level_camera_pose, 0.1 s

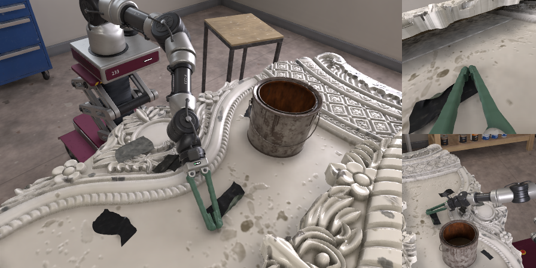R 52 633 376, 33 46 -83, -93 -1 -37, 0. Camera 1370, 2 67 74, 100 -3 0
R513658344533546417407499463000

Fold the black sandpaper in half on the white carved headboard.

R513659344532547417407498463000
